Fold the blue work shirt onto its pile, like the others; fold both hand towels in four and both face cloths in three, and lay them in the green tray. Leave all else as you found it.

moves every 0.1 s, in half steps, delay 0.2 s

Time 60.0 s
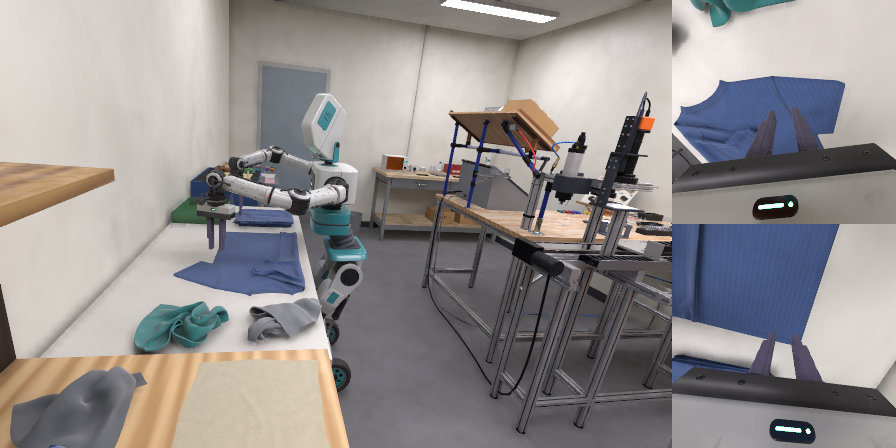C517 R377632674500600500404500471031e414555739 L395630547500600498401501517030e468578555

hold
hold
L500500500
hold
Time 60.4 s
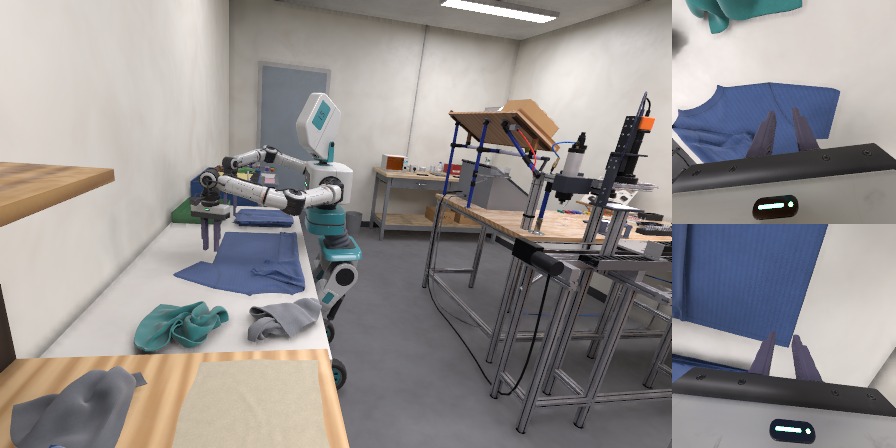C517 R375631672499600500404499471031e411555738 L394629546500600498401500516030e467577554

hold
L500500500
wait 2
R495502505500502500505 L483502504496502501505
R492506513 L466504509492506503500
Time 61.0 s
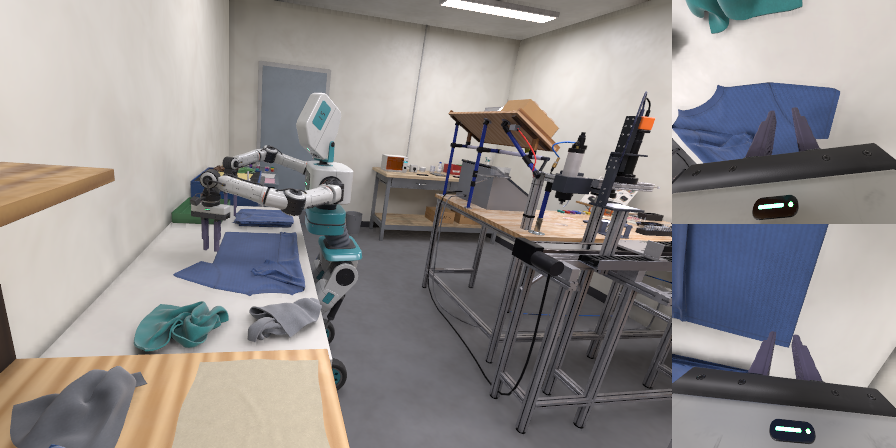C517 R374632672499600500404499471031e411555738 L393629546500600498401500516030e467578554

R487512520500504500500 L449510515490508503500
R484514524500506500497 L439514515485508504500
R484518524500506500500 L437518515483510506505
R484522524500504500500 L439522515483512506497
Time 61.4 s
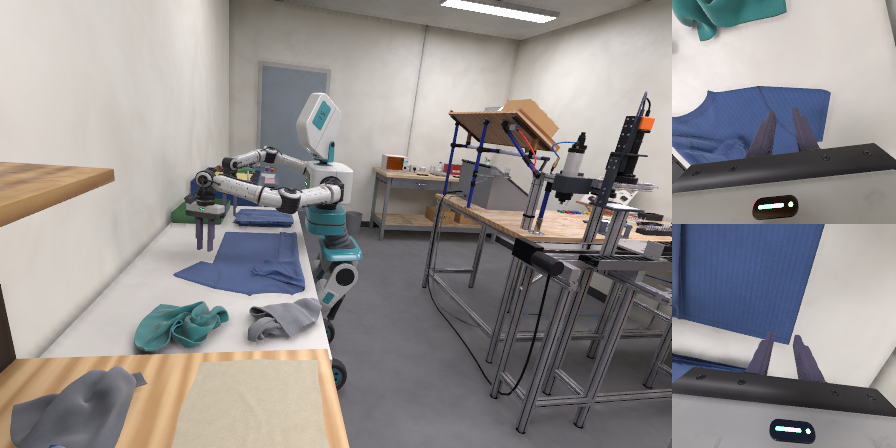C517 R372634676499600500404499474036e410557741 L383631548498600490402500521035e459578560

R487528522500506500507 L441530514483512506500
R487532520498506500500 L442534512481512505500
R489538519500506500500 L444538510481514507507
R489542517500508500500 L449542507479514507500
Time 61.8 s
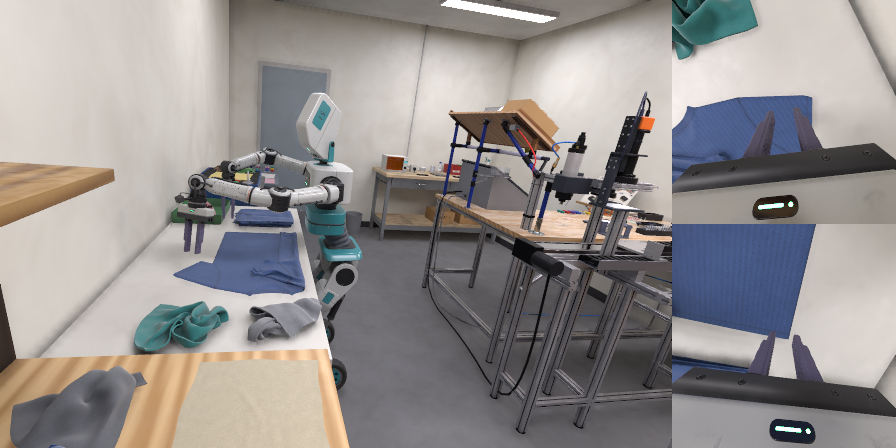C517 R369640681500600499403499478032e409560744 L370637551493597478405500530032e450579568

R494546513500506500500 L455548502481512507500
R497550510500506502500 L462552498485510506500
R499554506 L472560498491506505500
R500554502 L478562497
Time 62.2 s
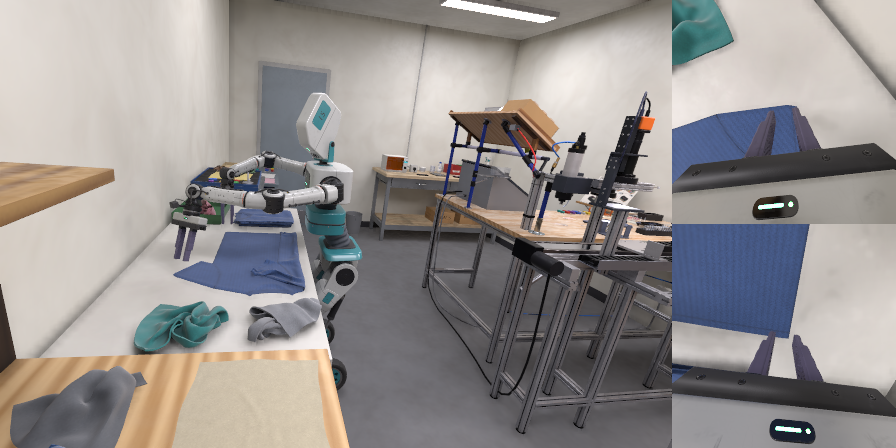C517 R367650684499600499402499483033e408565746 L360648552487593466408501539032e444584574

R498544500 L486550496
R498530500 L492534499
R500514500 L498516500
L500504500
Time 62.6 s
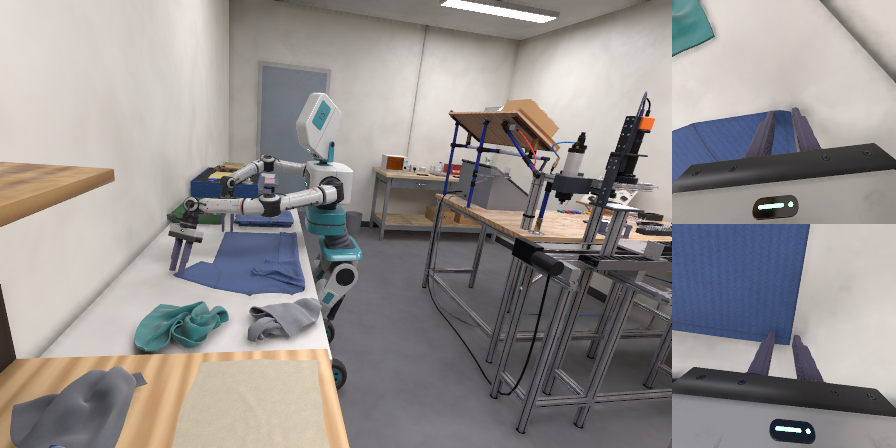C517 R367659685499600499401499483033e408570745 L356659551485592465408501540032e442589578

hold
hold
R500500500 L500500500
R500502500 L500502498
R500506500 L500506498
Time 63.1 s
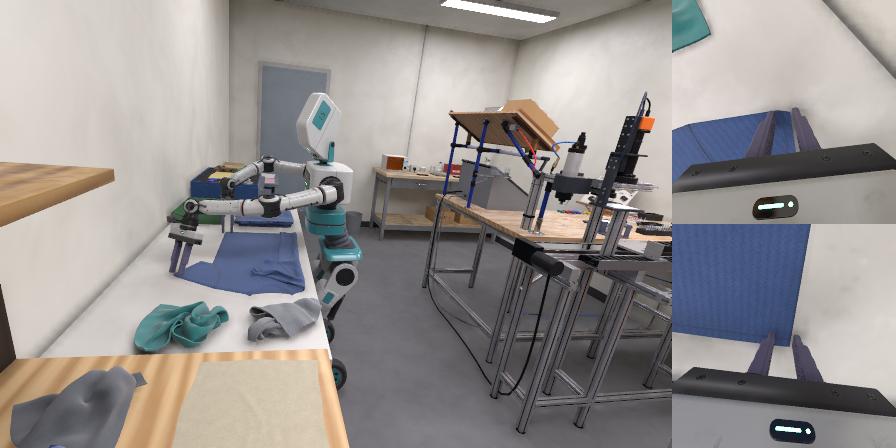C517 R367660685499600499401499483033e408570745 L356659551485592464408500540032e442590578

R500508500 L498508498
R500508500 L498506498
R500508500 L498508498
hold
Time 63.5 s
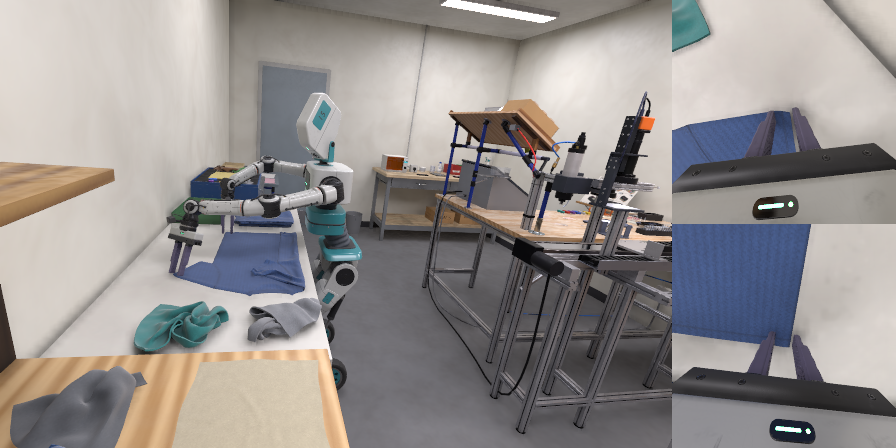C517 R367661685499600499401498483032e408571745 L356660551485592464408500539032e441590579

hold
hold
hold
R500508500
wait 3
R500508500500500500492 L500508500500500500492
hold
hold
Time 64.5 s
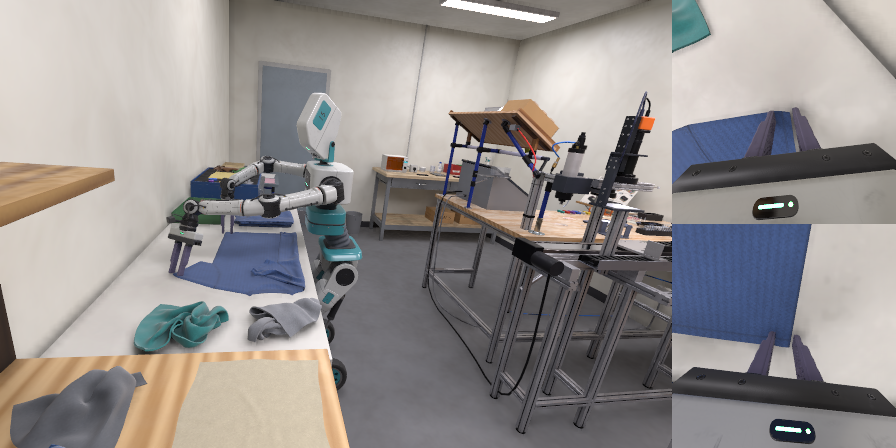C517 R367661685499600499401499483032e408571745 L356660551485592464408500539032e441590579

R500508500500500500492
L498508500500502500492
R498508500500500500492
L498510500500500498493
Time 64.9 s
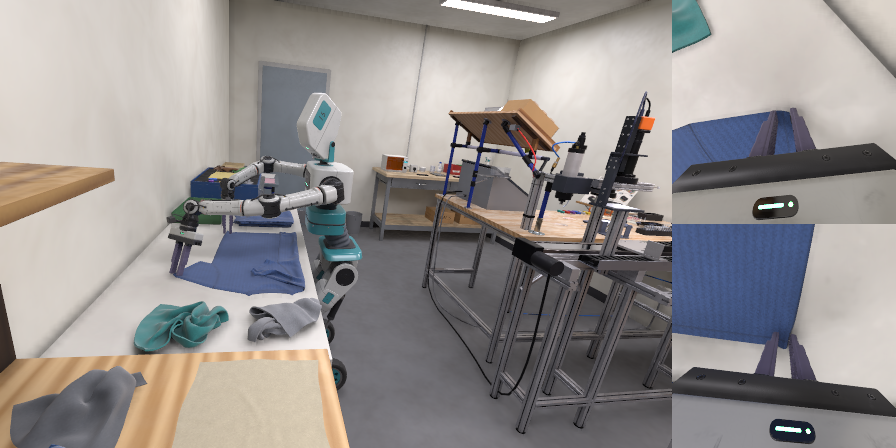C517 R367661684499600499401499483020e408571744 L356660551485592464408501540017e441590579

R498506502500500500495
R498508502 L500510502502500500496
R498508500500500500497
L500510500500500500497
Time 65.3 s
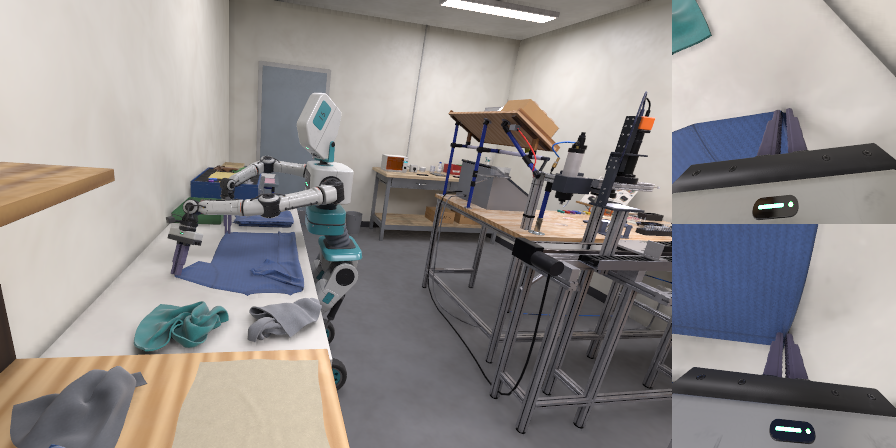C517 R367661684499600499401499483006e408571744 L356660551485592464408501540005e441590580

hold
hold
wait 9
R498500502 L504492501504498501500
R500492502 L508472503506496503500
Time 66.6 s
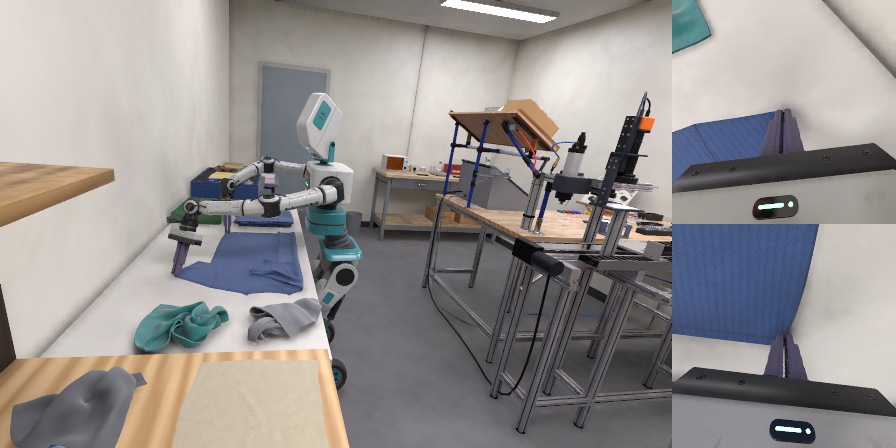C517 R367661684499600499401499483004e408571744 L356660551485592464408501540004e441590579

R502484502 L512450504507492505500
R504476503 L517436507509490505500
R506474501 L521434505509490505500
R508474501 L525436506511490506500
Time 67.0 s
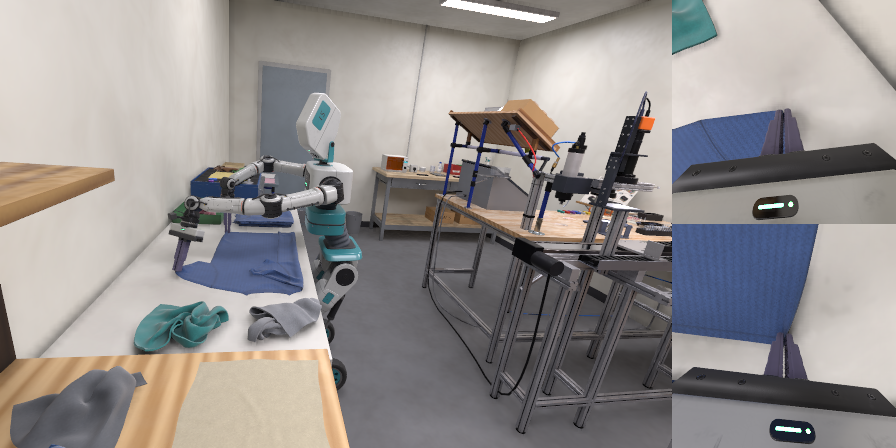C517 R367658685499600499401499483004e408569746 L358652551484593467407496536004e445586573

R510474501500500502500 L529438506511490506500
R512476502 L534440505512488504500
R516476502500500502500 L537442507512488502500
R518478505500500502500 L539444508510488503500
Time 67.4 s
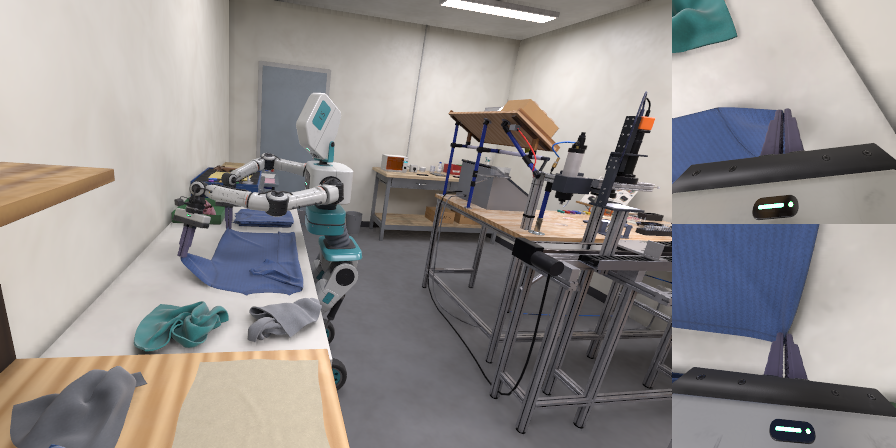C517 R369653685498600499401498483004e409565748 L364638553482594473404489528004e452582565

R520478505499500504500 L545448509510488503500e537480469
R522478503 L549450507512488504500
R524480503500500502500 L553456508512488502500
R525484506500500502500 L555462508512486502500
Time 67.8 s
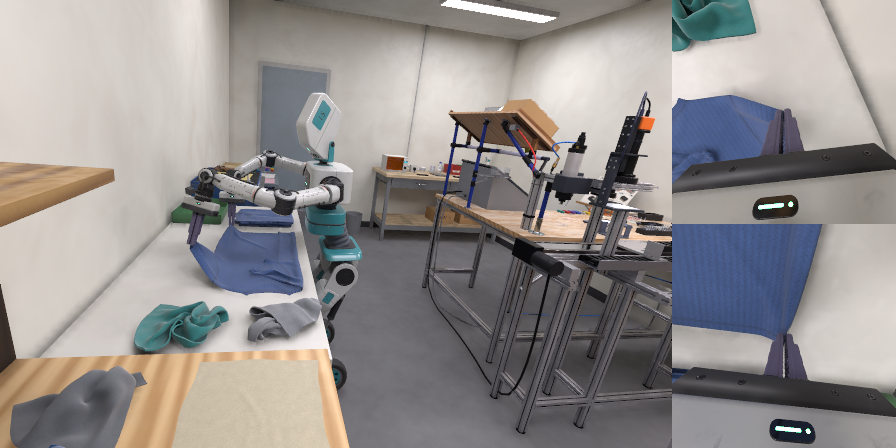C517 R373647686496600498402495483004e410561752 L374626554481596478403484518004e461578558

R525486506499500504500 L559464509512484500500
R525488506499500506500 L563468509512484498500
R526490504499500504500 L565472510513486496500
R526490504499500504500 L567476510511486494500
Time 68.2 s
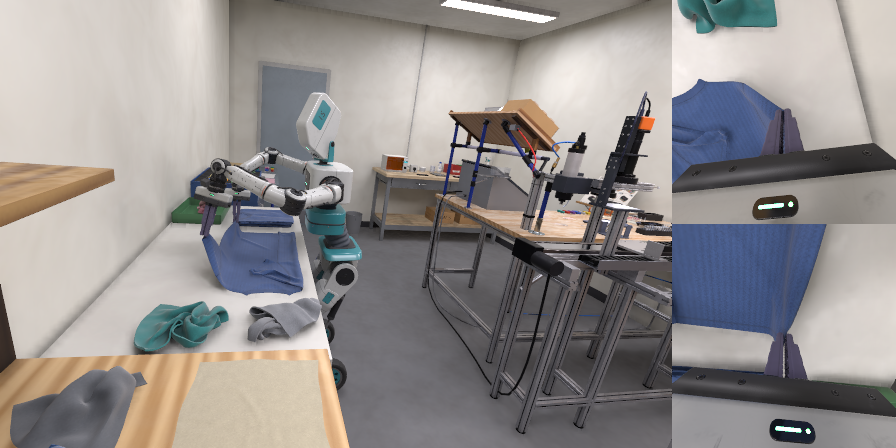C517 R379644687492600498402492483004e411558757 L386617556481597484402482506004e470577552

R526492504499500506500 L567480510511486494500
R528494504499500506500 L569484510511486496500
R528494504499500504500 L569488510511486496500
R528498504499500504500 L569494512511484496500
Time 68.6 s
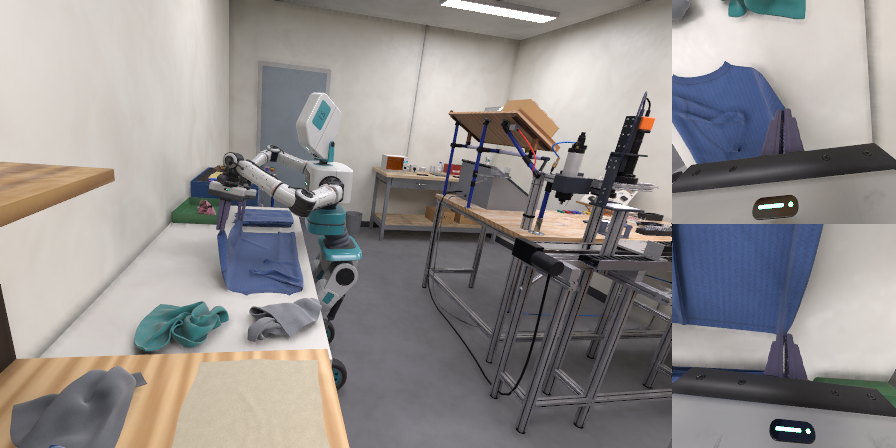C517 R384642688488599497402488483004e413555760 L401612559485598490401484494004e480577548

R528502504499500506500e509484509 L571502512509484495500
R530502504499500506500 L571508512507486497500
R528504504499500506500 L569514512505488497500
R526508504499500504500 L567518512505488497500
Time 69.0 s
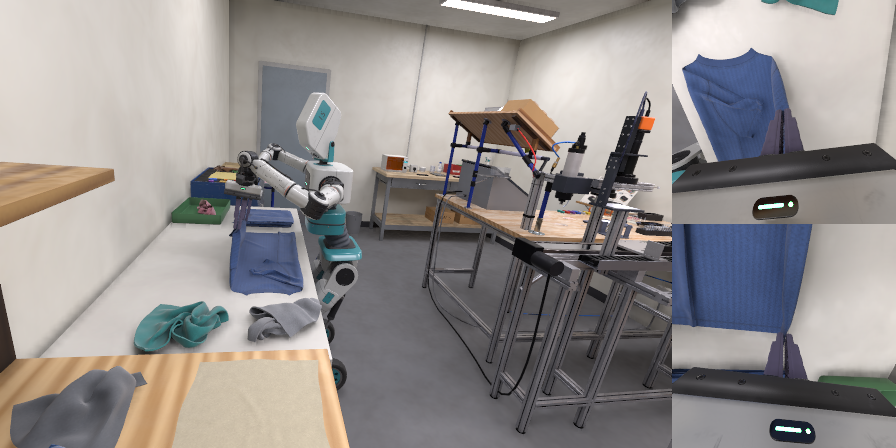C517 R391641689484599496403483484004e415552762 L417611561488599495403487482004e493577545

R526512504499500504500 L567522512505486497500
R528512504499500506500 L567524512505486497500
R528512504499500506500 L565528511504486499500
R526514504499500506500 L561532511504486499500
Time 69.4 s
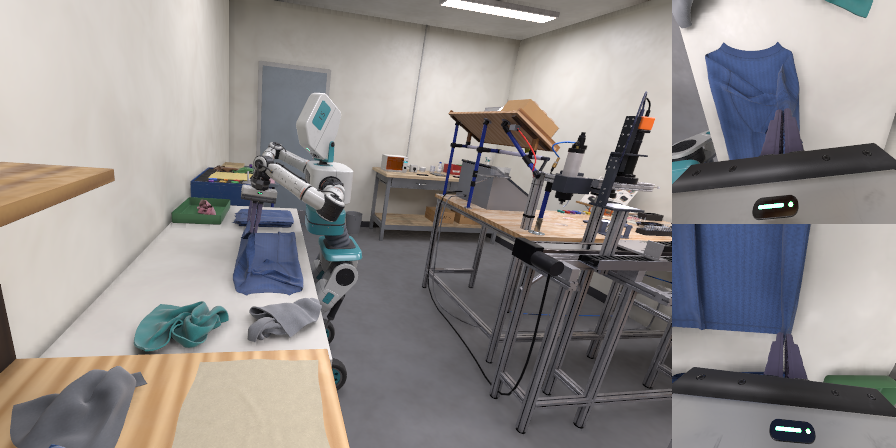C517 R397643690480598496403480484004e415552763 L432615564489599496405489472004e508576544

R524516503499500506500 L557538510504486499500
R522518503499500506500 L553544510502486500500e573492513
R522518503499500504500 L549550509500486502500e572496517
R520520503499500504500 L544552506500488502500
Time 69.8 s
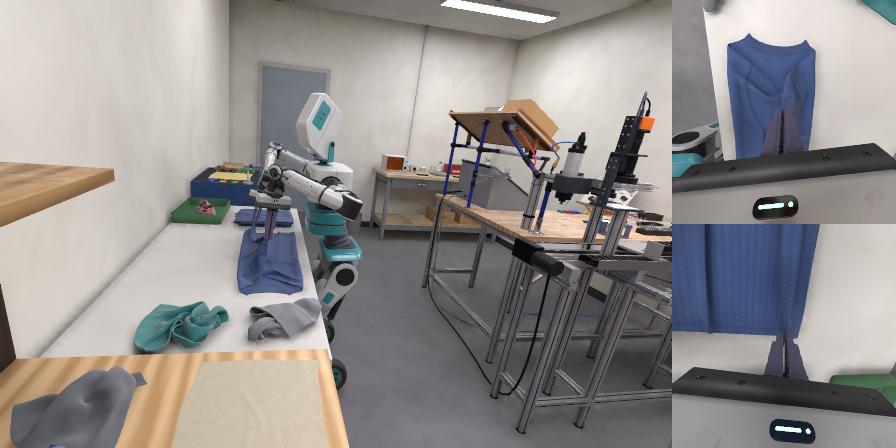C517 R402646691475597495405475484004e415552763 L446623566490599497408490461004e524574547

R516520502499500506500 L538556505500488502500
R514520502499498506500 L532560505500486502500
R514520504499500506500 L527562506500486502500
R512522504499500506500 L521564505500488500500
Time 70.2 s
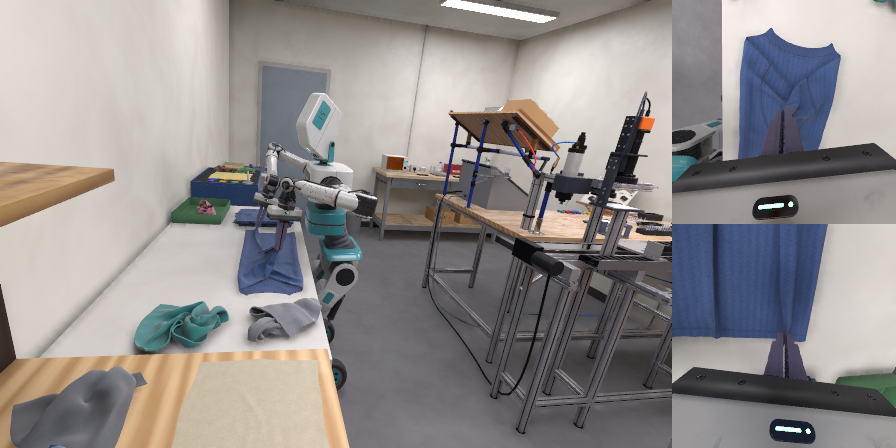C517 R406651691471596494406471484004e414554762 L455635568489599495413488452004e537572551

R508522501499500506500 L518566503500488500500
R506520501499500506500 L514566502498488500500
R506516501e496504487 L510552501498492500500e496504497
R504510501500500502500 L504534501500494500500
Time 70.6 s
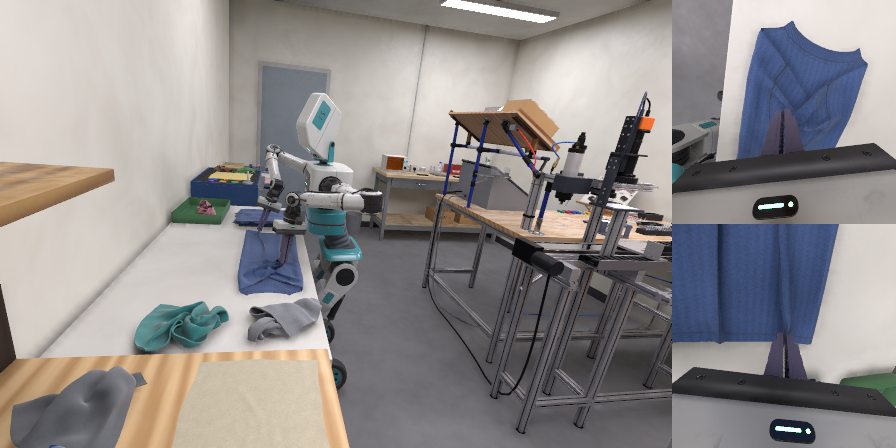C517 R408655692467594494407467484004e412557760 L460650569489599494418488444004e539570552

R500504500500500502500 L500516498
R500502500 L502506500
hold
L500500500
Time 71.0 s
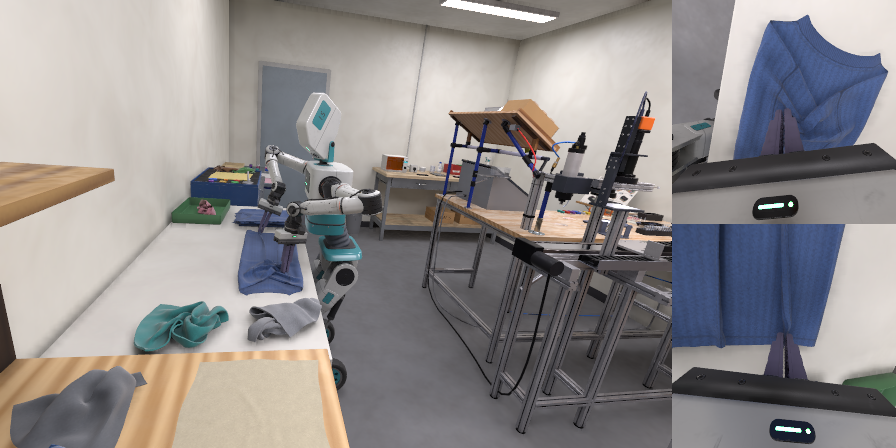C517 R409657692466594493408465484004e412557758 L460656569489599493420487441004e538571552

hold
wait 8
R496494499500500498500 L492480499500502500500
R492484499501500496500 L482458497500506500500
R488476496501500494500 L470444496500510498500
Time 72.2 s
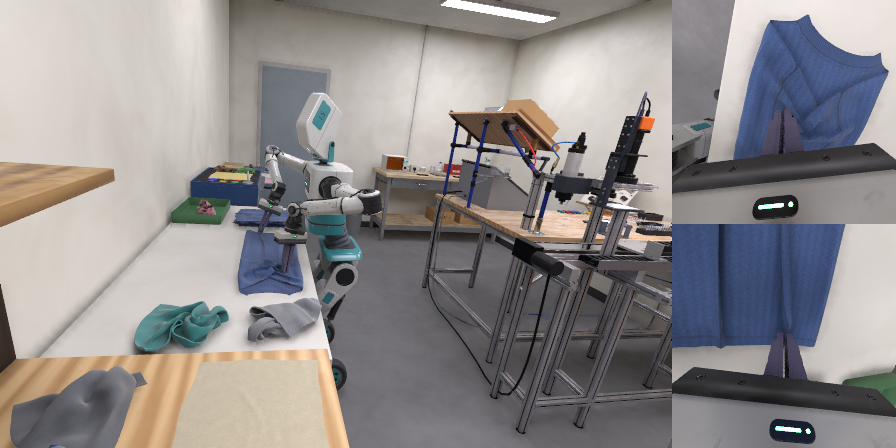C517 R409657692466594494408465484004e412557759 L460656569489599493420487441004e538571552

R484474496501500494500 L462436495501512496500
R482474497503500492500 L456436494501512496500
R480472497503500492500 L451438493500512498500
R476474497501500492500 L445444490500514498500
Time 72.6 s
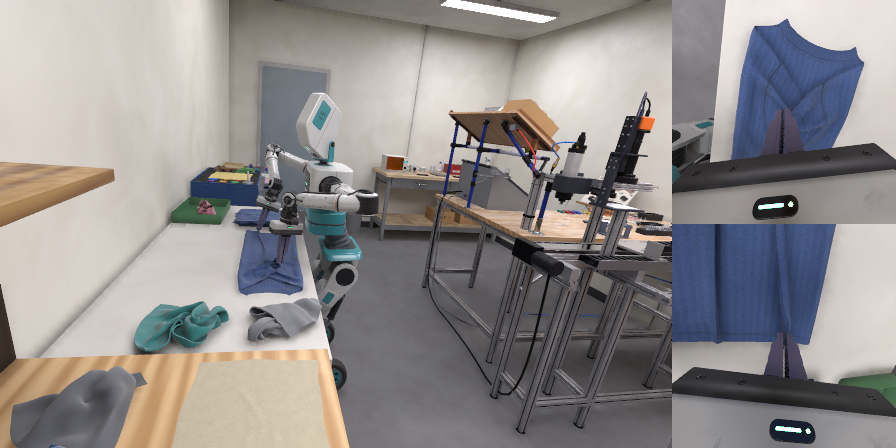C517 R406652691470595494406470484004e414553761 L453643568490599494415489448004e531573549

R472478496501500492500 L441448487498516498500
R472482496501500492500 L435456489498518500500
R470482496501500494500 L429462488498520500500
R470484496501500494500 L427466487498522500500
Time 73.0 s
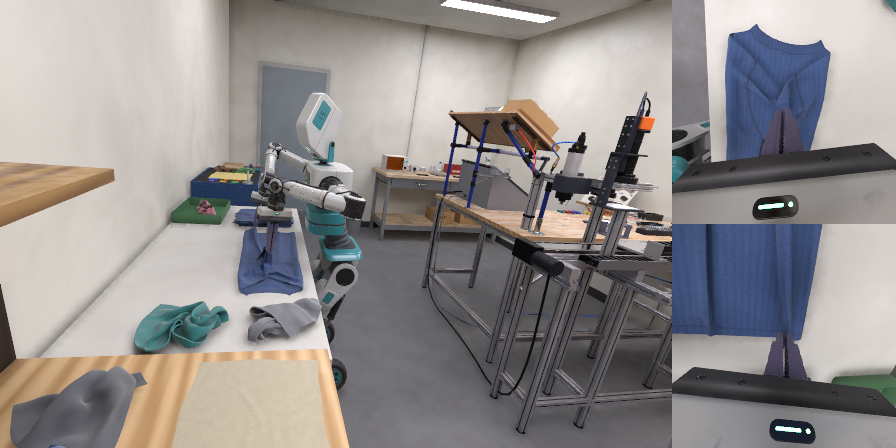C517 R401647690476597496404476484004e415552762 L441631565491600495410490458004e516576545

R468486495501500494500 L423470487496520499500
R468490495501500494500 L423476487496520501500
R468492495501500494500e498502498 L421480486496520501500e426498507
R469494493501500494500e496502487 L421488485496518501500
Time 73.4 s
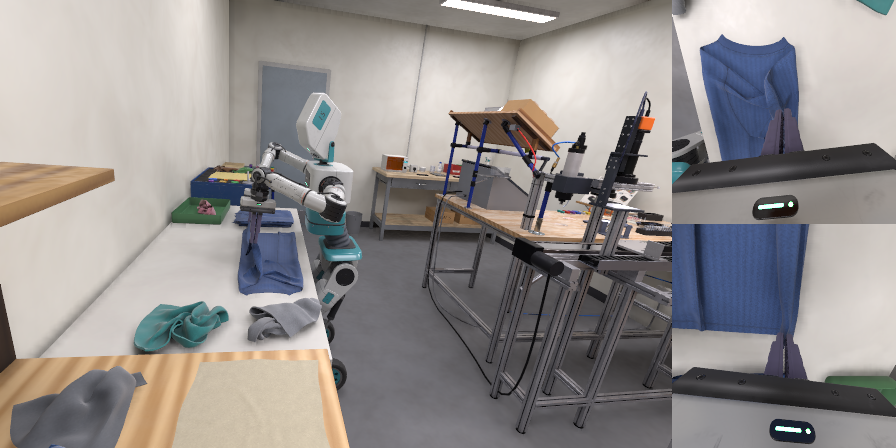C517 R394643689481598496403481483004e415552762 L424623563491600496404491473004e497578545

R467496493501500494500e494504485 L419494484496518501500
R466502495501500494500 L419504486495516503500
R468506495501500494500 L419512486493514505500
R468510495501500494500 L419518486493512505500
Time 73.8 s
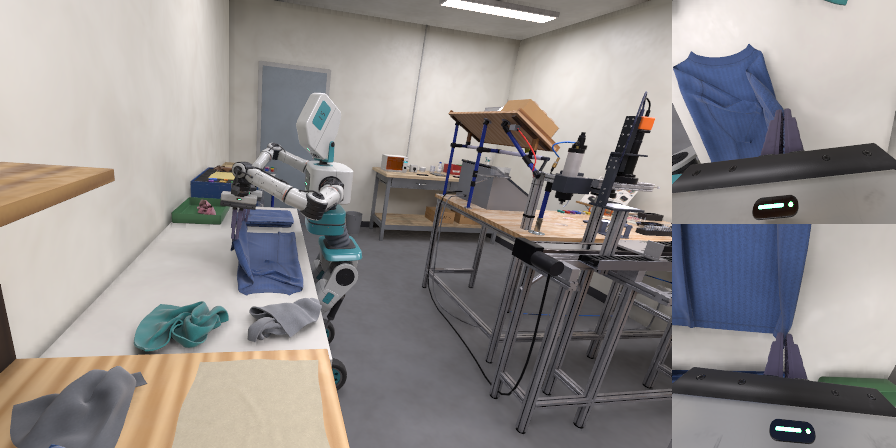C517 R387642688486599497402486483004e413554759 L407621559491599495401490487004e481578548

R469512493501500494500 L421524485493510505500
R469514493501500494500 L421528485493512505500
R470514496501500496500 L423532487493512505500
R472516496501500496500 L425538487491512507500
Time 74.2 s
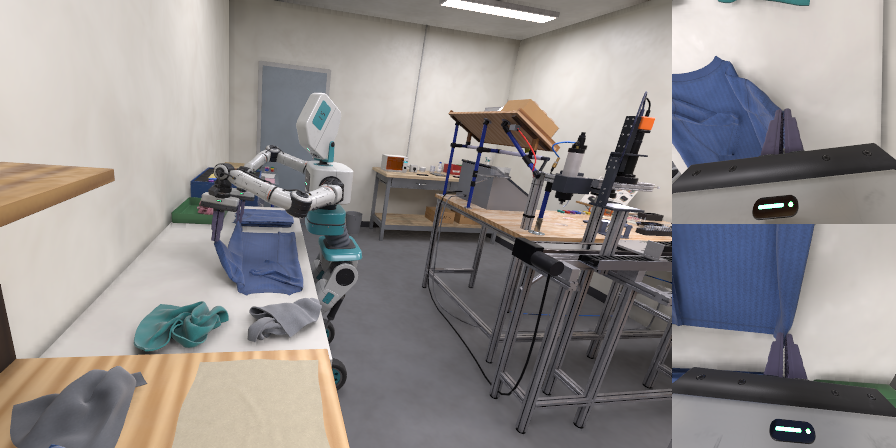C517 R380645687491600498402491483004e411558755 L389625556488599492401488497004e468579554

R474520496501500494500 L431546488487512506500
R476522497501500494500 L437554489485510506500
R478522497501500494500 L445558490485508508500
R484518498501500496500 L459548490487506506500
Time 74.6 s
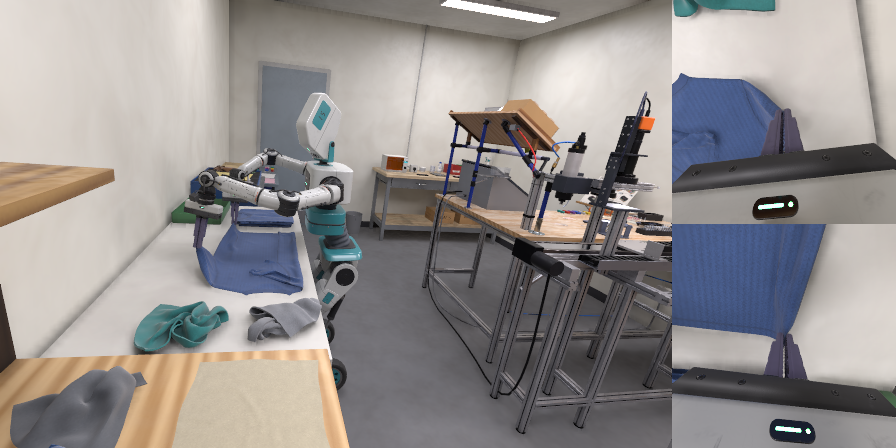C517 R374649686496600499402496483004e409562751 L373634554485598487401485507004e457581561

R490512497500500498500 L473534492491506505500
R494506499 L486518498
L496506497
hold
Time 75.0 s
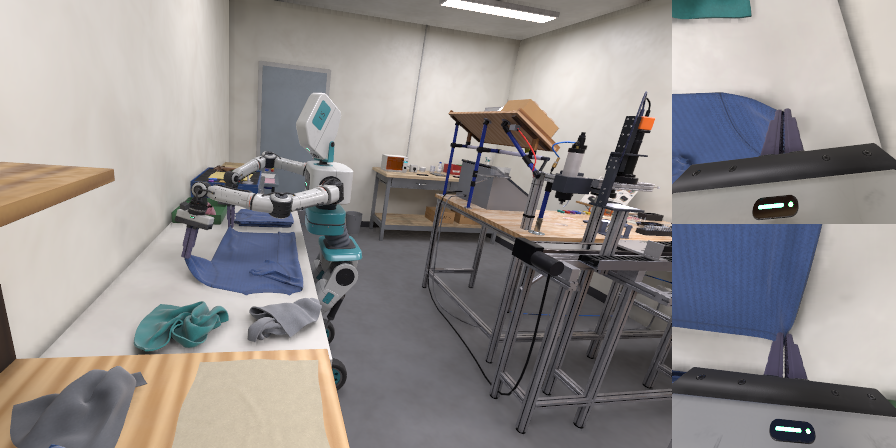C517 R371652685499600499401499483004e409565748 L365643552481596480402483513004e454585564

hold
R500500500500500498500
hold
R504498501 L508496501
